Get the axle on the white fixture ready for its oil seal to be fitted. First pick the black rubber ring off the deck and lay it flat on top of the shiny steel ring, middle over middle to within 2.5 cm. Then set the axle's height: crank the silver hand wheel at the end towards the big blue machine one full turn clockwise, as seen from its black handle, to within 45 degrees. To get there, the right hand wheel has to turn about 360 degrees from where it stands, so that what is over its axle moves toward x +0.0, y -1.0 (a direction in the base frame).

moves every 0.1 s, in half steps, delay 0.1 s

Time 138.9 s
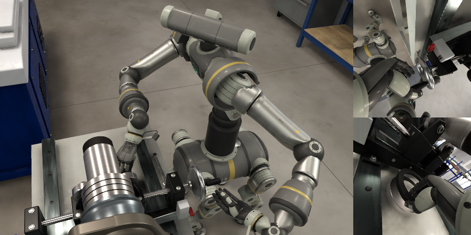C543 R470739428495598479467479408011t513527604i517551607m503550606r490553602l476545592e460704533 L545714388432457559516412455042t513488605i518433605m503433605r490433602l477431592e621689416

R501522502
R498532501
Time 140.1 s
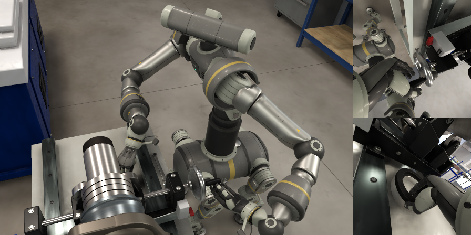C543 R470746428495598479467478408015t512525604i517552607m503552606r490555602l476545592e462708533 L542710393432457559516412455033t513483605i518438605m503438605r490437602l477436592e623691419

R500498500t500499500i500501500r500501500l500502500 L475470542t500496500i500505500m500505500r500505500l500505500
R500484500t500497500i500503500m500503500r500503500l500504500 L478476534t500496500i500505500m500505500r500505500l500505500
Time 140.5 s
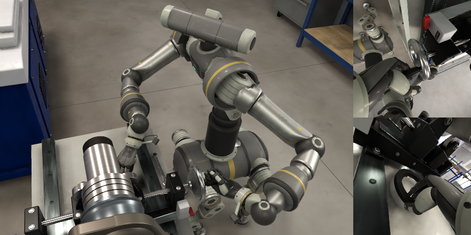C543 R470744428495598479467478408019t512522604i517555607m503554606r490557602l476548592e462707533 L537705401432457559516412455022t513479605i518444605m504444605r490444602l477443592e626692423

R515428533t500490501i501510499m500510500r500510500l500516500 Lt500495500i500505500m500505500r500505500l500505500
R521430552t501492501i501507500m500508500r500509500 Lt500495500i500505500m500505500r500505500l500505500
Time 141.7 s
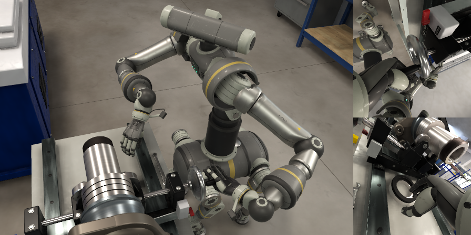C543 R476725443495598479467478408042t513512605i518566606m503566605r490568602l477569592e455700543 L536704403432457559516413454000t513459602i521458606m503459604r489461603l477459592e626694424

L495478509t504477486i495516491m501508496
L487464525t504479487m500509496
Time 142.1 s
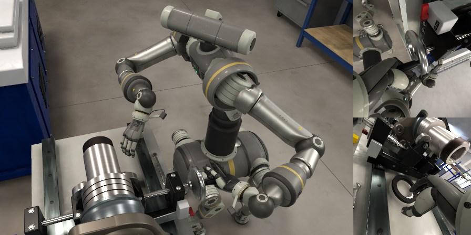C543 R476725442495598479467479408042t513512605i518566606m503566605r490568602l477569592e455700543 L535701405431457559515413454000t514456601i519458605m506459604r490462602l477460592e627693425

L472476565
L470490566t503478486r500499500
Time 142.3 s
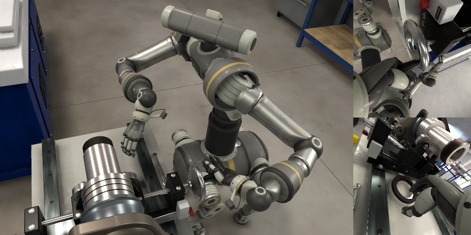C543 R476725442495598479467478408042t513512605i518566606m503566605r490568602l477569592e455700543 L534700410432457559516413454000t514456601i519459605m506460604r490462602l477460592e627697428

L471502563r500500499
L474516564
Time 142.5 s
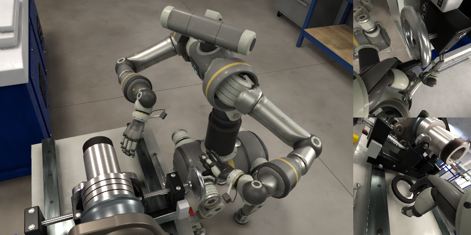C543 R476725442495598479467478408042t513512605i518566606m503566605r490568602l477569592e455700543 L532699415432457559517412455000t513457601i519459605m506460604r490461602l477460592e628698430

L478532558r500501500
L486546548
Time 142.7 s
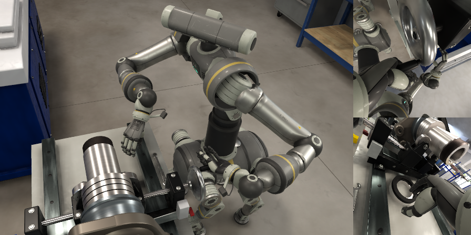C543 R476725443495598479467478408042t513512605i518566606m503566605r490568602l477569592e455700543 L530701421432459560515411457000t513457601i519459605m506460604r490462602l477460592e629698432

L496556535
L503560521
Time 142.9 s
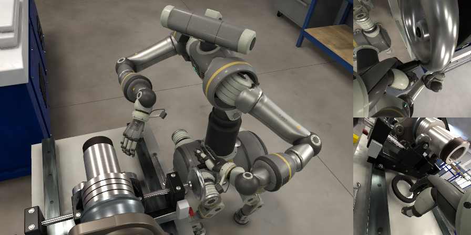C543 R476725443495598479467478408042t513512605i518566606m503566605r490568602l477569592e455700543 L529704424432460561515411457000t513457601i519459605m506460604r490462602l477460592e629699433

L509564505
L510566493
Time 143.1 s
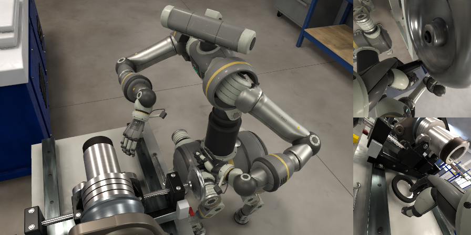C543 R476725443495598479467478408042t513512605i518566606m503566605r490568602l477569592e455700543 L529709426431460561514410458000t513457601i519459605m506460604r490462602l477460592e629700435

L510562483
L510560469i497516492
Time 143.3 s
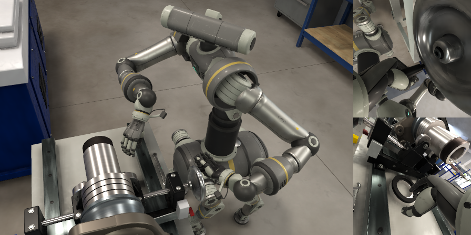C543 R476725443495598479467478408042t513512605i518566606m503566605r490568602l477569592e455700543 L530716425431460561514411457000t513457601i519460605m506460604r490462602l477460592e629701436

L513554457
L517548444
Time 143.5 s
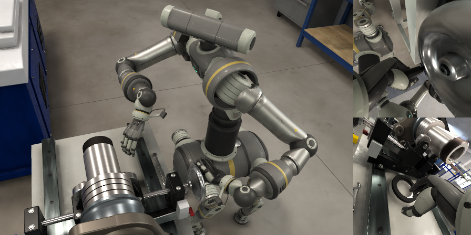C543 R476725443495598479467478408042t513512605i518566606m503566605r490568602l477569592e455700543 L531721422432459561515411457000t513458601i518460605m506461604r490462602l477460592e628703435

L522540437
L524532432
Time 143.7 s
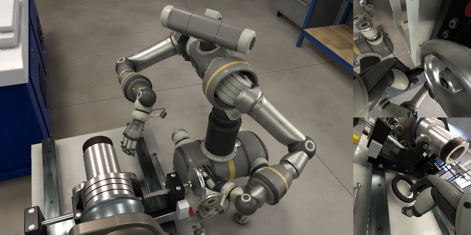C543 R476725443495598478467478408042t513512605i518566606m503566605r490568602l477569592e455700543 L532724417432459560515411456000t513459602i518459605m506461604r490462602l477460592e626704433

L524516430
L522500431
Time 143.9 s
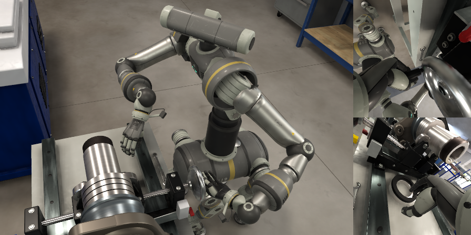C543 R476725443495598479467478408042t513512605i518566606m503566605r490568602l477569592e455700543 L534726413432458560515412455000t513459602i518455606m506460604r490462602l477460592e624705431

L518482437t503477486i497524489
L514466443
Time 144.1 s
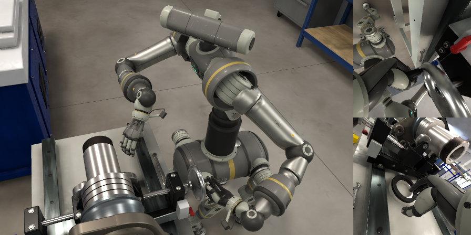C543 R476725443495598479467478408042t513512605i518566606m503566605r490568602l477569592e454700543 L536727406432458559514412454000t515457601i518448608m506460604r490462602l477460592e623705428

L512452453
L506440464
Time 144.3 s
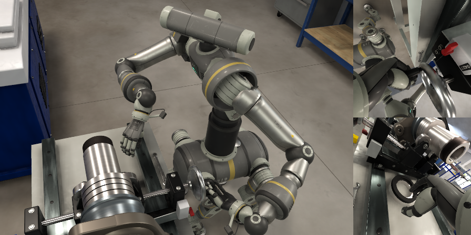C543 R476725443495598479467478408042t513512605i518566606m503566605r490568602l477569592e454700543 L537724401431457559515413454000t516454600i520448607m506461604r490462602l477460592e622704426

L500430480
L494428492t501482488
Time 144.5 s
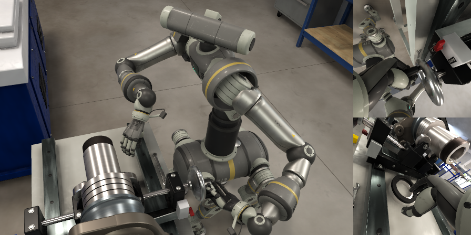C543 R476724443495598479467478408042t513512605i518566606m503566605r490568602l477569592e454700543 L538719398431457558515413454000t516453600i520449607m506461604r490462602l477460592e622702424

L492428506
L491432515
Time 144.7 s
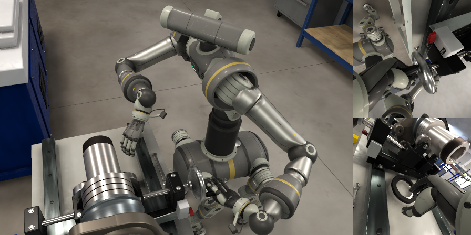C543 R476725443495598479467478408042t513512605i518566606m503566605r490568602l477569592e455700543 L537712398431457559515413454000t516453600i520450607m506462604r490462602l477460592e622700423

L491438524
L491446528
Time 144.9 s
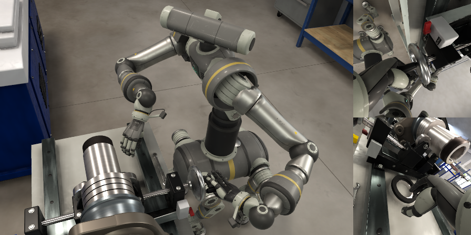C543 R476725443495598479467478408042t513512605i518566606m503566605r490568602l477569592e455700543 L536707400432456558516413453000t516453600i520451607m506462603r490462602l477460592e623699424

L490456531
L489468529
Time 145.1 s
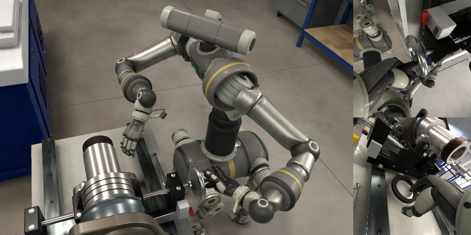C543 R476725442495598479467478408042t513512605i518566606m503566605r490568602l477569592e455700543 L536703403432456558517413453000t515454600i520451607m506462603r490462602l477460592e625698425

L491482519
L494492507
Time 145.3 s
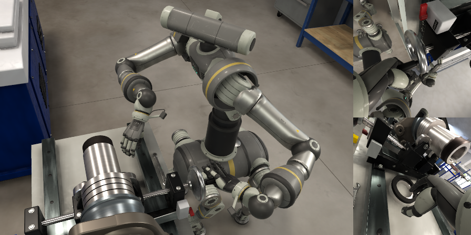C543 R476725442495598479467478408042t513512605i518566606m503566605r490568602l477569592e455700543 L535701404432456559517413454000t515454600i520451607m506462603r490462602l477460592e625698426

L495494502
hold
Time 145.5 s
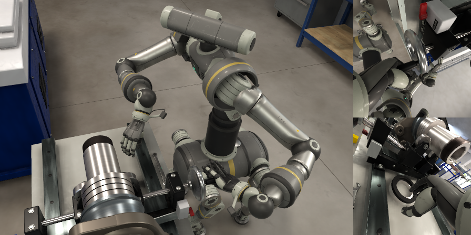C543 R476725443495598479467478408042t513512605i518566606m503566605r490568602l477569592e455700543 L535701404432456559516413454000t515454600i520451607m506462603r490462602l477460592e625698426

hold
L498494505t501482488i496522491m498505498r500499500
L501494506t500494495i497515494m498497500r499492501l497493502
